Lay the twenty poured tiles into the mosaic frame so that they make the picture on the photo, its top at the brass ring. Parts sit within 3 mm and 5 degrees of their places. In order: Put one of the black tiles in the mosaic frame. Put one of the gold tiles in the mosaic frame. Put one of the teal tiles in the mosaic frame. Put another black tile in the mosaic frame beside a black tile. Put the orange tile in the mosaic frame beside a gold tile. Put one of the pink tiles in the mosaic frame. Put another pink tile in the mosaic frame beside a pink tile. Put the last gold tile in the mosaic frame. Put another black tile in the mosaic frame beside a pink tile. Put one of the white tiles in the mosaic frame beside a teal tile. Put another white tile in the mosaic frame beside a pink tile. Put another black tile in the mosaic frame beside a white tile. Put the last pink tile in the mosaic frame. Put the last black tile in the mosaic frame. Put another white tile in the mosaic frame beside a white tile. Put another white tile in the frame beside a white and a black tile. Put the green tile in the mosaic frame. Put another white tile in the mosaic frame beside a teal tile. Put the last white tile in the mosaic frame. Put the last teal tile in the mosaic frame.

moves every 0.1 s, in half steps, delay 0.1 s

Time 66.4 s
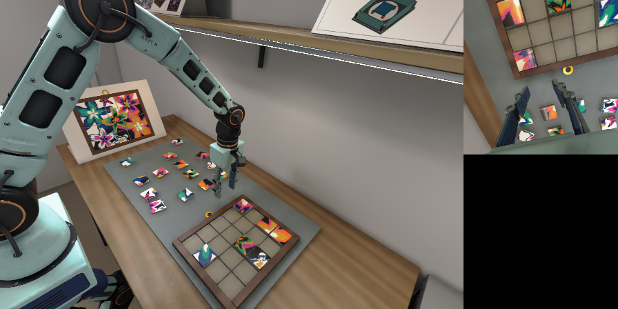C534 R501629395501600500430501429058e450501354

R389500559500498502500
R389498559500496502500
R388500562
R389502559498496500500e460494521
R391502559
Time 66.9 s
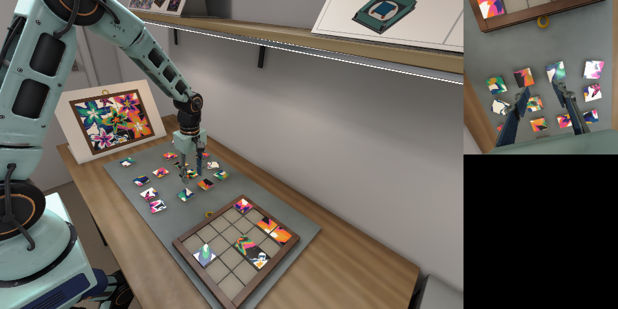C534 R471629412501600500431500427058e435497360

R389506559500496502500
R395510558
R408514551500498502500
R424518542
R453520525
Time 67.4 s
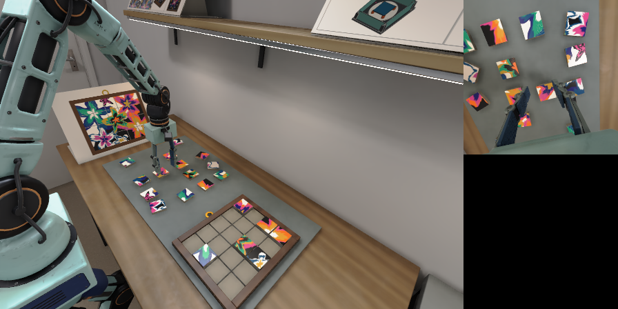C534 R443631427500600499433500426058e424498368

R476516512
R493510504
R499508502
hold
hold
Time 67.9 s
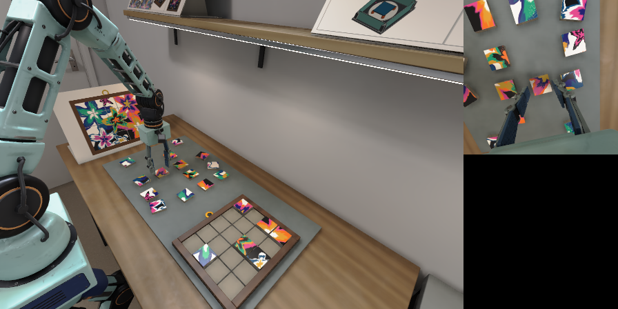C534 R438635429500600500433500426058e422500372

hold
R500500500500498500500
hold
hold
R500510498
R500520498
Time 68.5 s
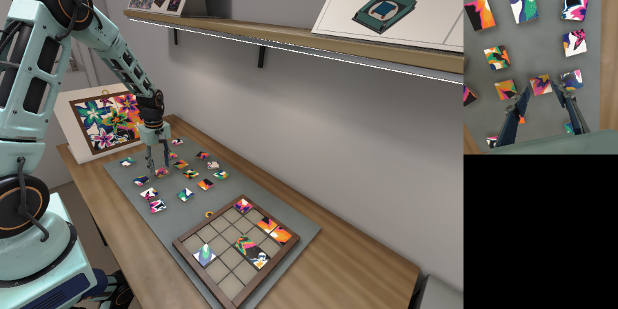C534 R438635430500600500434500425058e422500372

R500522500
R500514500
R500506500
hold
R500500500502500500482
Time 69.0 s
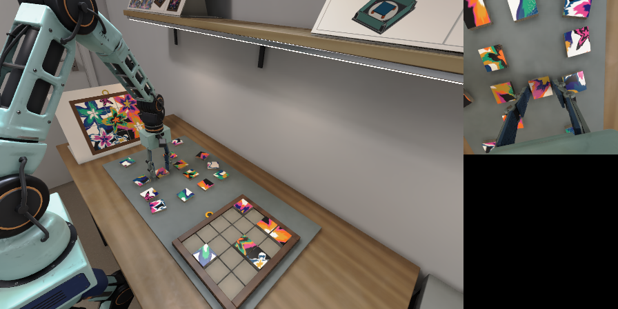C534 R438639429500600500434500425058e423502374

hold
hold
hold
hold
hold
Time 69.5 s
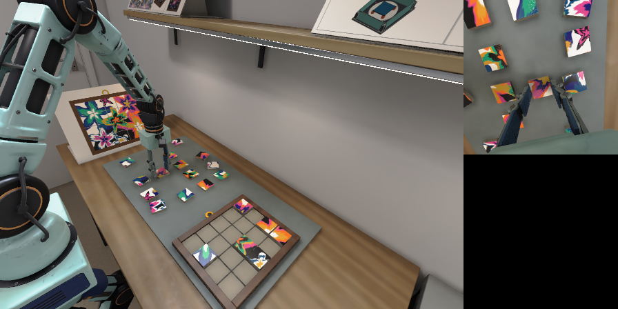C534 R438639429500600500434500425048e423502374

hold
hold
R500486500
R500472500
R507464494500496500500
R519464485498490500500
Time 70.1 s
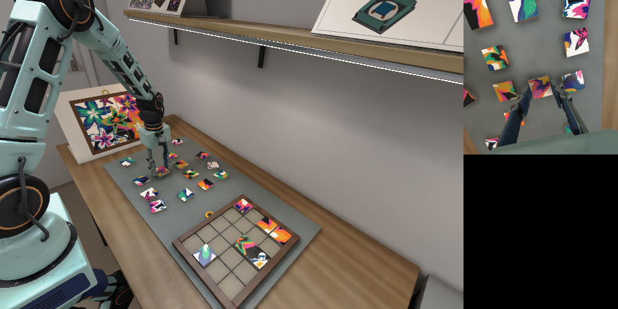C534 R438637429500600501434501425048e422500372

R545468468498474500500
R570476449500460500500
R588486434500450502500
R596494430500444500500
R598500430500442500500
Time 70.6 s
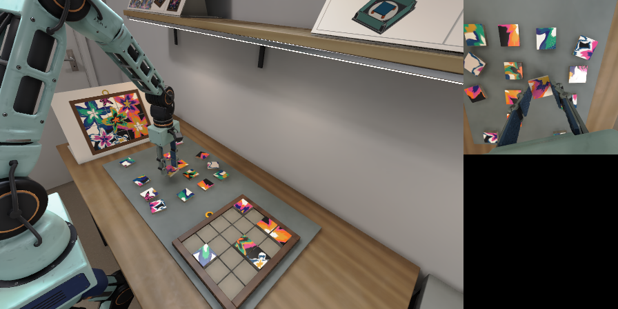C534 R453629419500600500458500409048e429495362

R599500427500440498500
R599500427498442499500e554502453
R597500428498442499500e555506455
R601500427500442500500e551508456
R598502430500442500500e547510457
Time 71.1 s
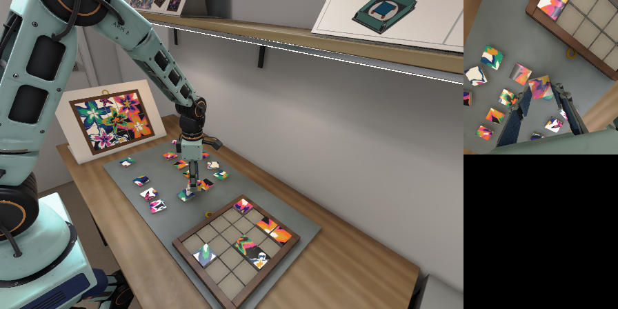C534 R480628399500600500512500401048e443495350

R598504430500442498500e549516457
R594506431500444498500
R584508439500450498500
R566510452500460498500
R540512471500474498500
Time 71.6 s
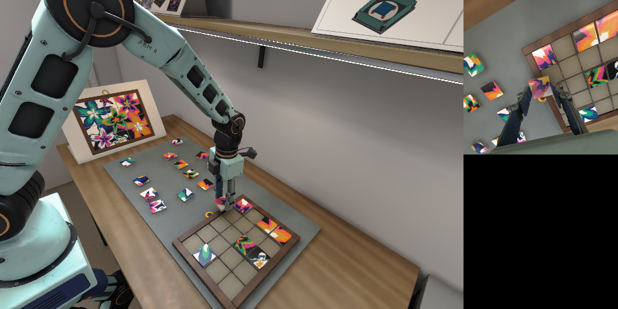C534 R505630380500600500560500420048e457500338

R519510485500488498500
R507508494
R502504500
R500502500
hold
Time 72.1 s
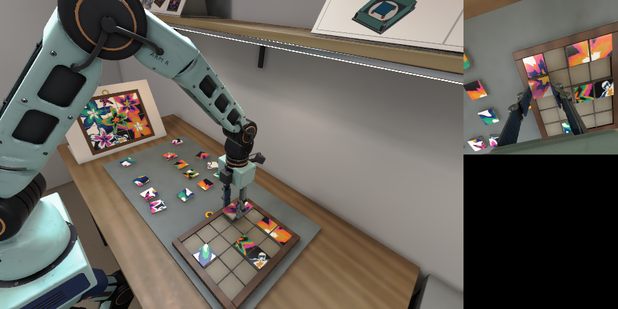C534 R511632376501600500570499428048e461502336

hold
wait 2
R500508500
R500516498500498500500
R500518498
R500514500
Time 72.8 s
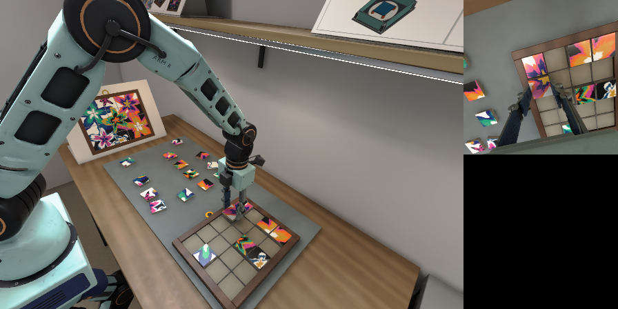C534 R511635375501600500570499429048e461503336

R500510500
R502506500
hold
R502502500500500500500
hold
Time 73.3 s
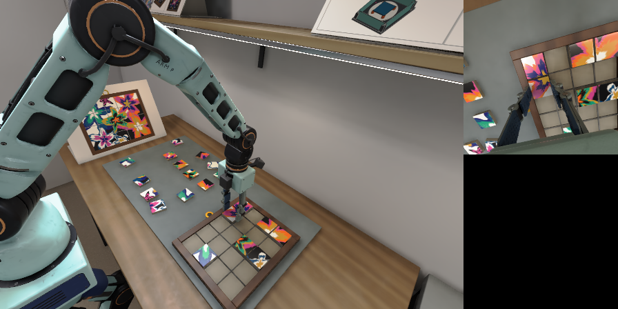C534 R511636375500600500570500429048e463504336

hold
R502502500500500500515
R502502500500500500510
R500502500
hold
hold
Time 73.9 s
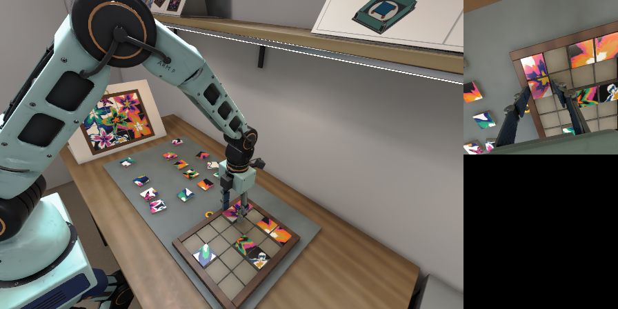C534 R511636375500600500570500429058e463504336

hold
R500492498
R498484500
R494474508
R486470518
R465474542
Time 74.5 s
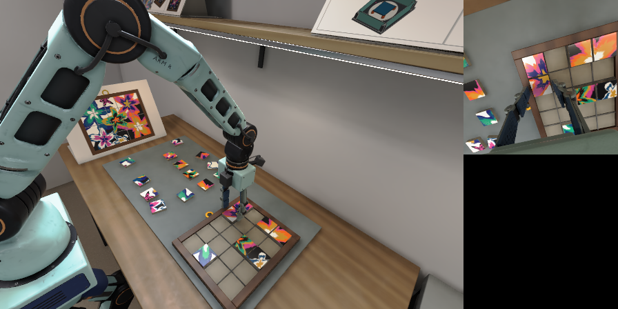C534 R511634375500600500570500429058e461503336

R447482567
R435490585
R428496591500498500500
R425498594
R424500592500498500500
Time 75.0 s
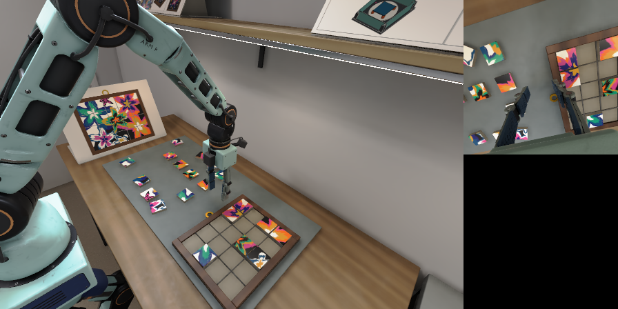C534 R496629394500600500570500429058e454500344

R425500594e483508546
R425500594
R426500591500498500500
R425502594
R425506594
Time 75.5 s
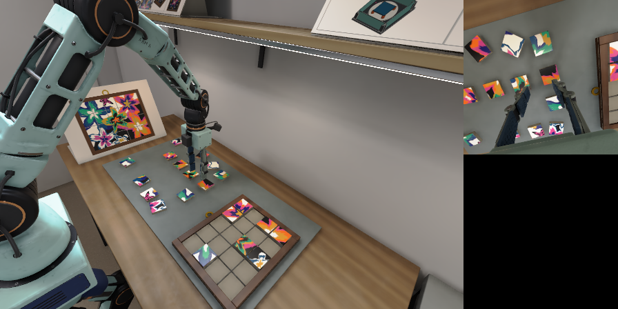C534 R478629417501600500571499430058e448502358

R430512588502498501500
R439516576
R450518562
R467518541
R485516520
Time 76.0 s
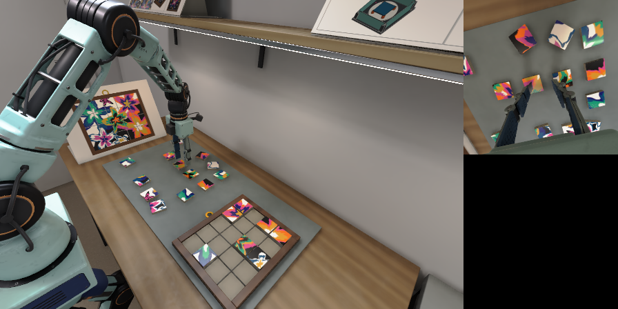C534 R458632442501600500572499431058e443509373

R495510505
R500506502
hold
R502502500
hold
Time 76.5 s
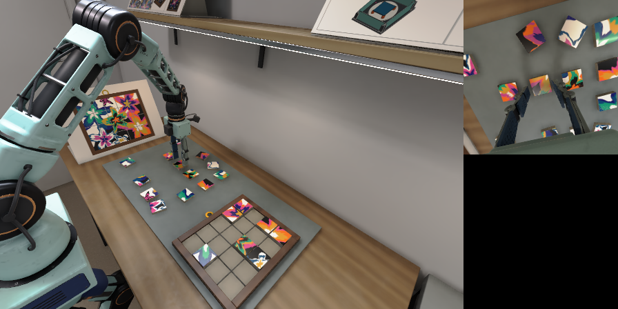C534 R456635444500600500572500431058e442512376

hold
hold
R498510500
R498522499
R500522498
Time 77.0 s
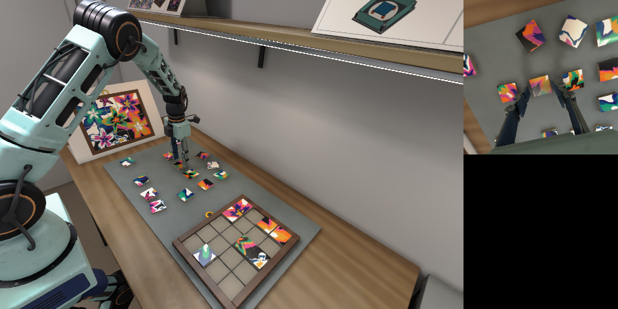C534 R456636444500600500572500431058e442512376

R500514500
R500506500
hold
R502500500500500500482
hold
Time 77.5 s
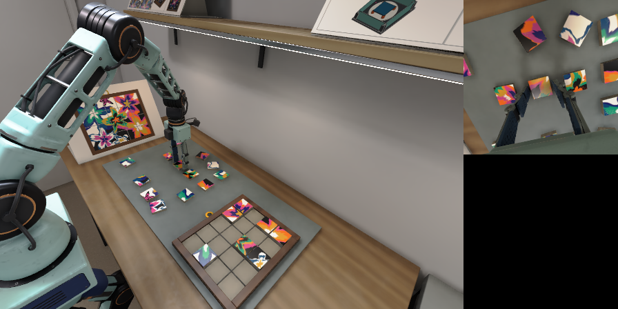C534 R456639444500600500572500431058e443513377

hold
hold
hold
hold
hold
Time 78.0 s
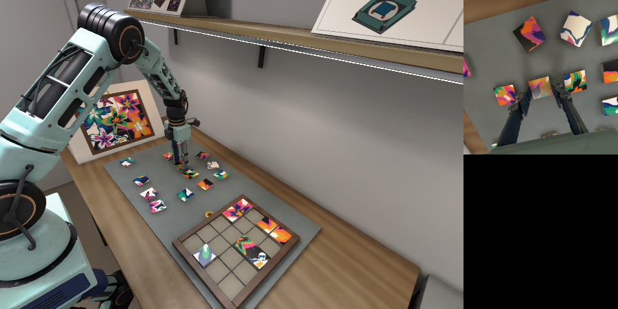C534 R456639444500600500572500431048e443513377

hold
R498486500
R500472498
R506464492
R516462481
R535468458
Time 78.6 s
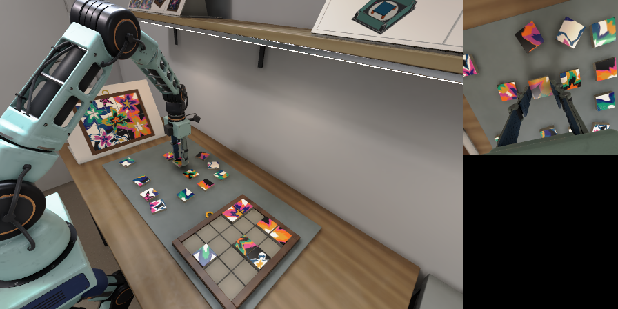C534 R457633443501600501572500431048e442511375

R552476437e520472449
R568486420498502500500e527474444
R575494413498502500500e527478444
R578498408
R578500408
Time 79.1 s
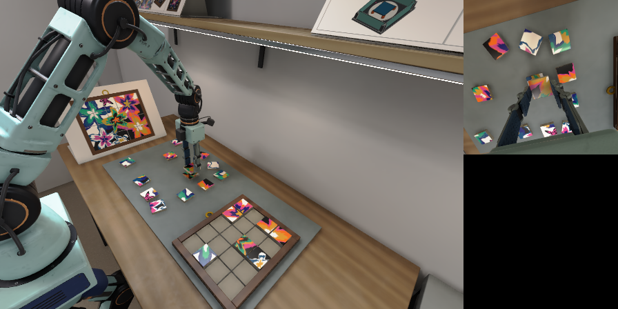C534 R473629423500600500572500430048e447504362

R574500409
R578500408498502499500
R578500410
R576500410500502500500
R576500410
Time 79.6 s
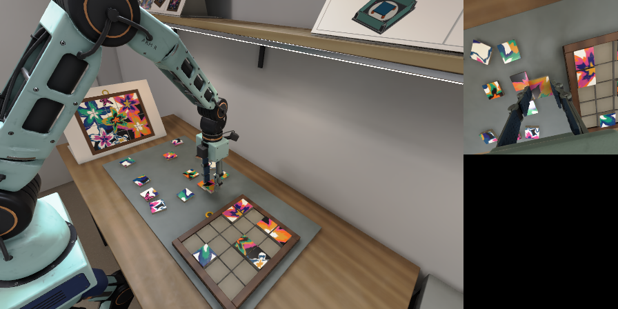C534 R494629398500600500571500430048e453500348

R576500408
R576500408
R576502410498502499500e529512453
R578504410e531516453
R573506413500502500500e529518460
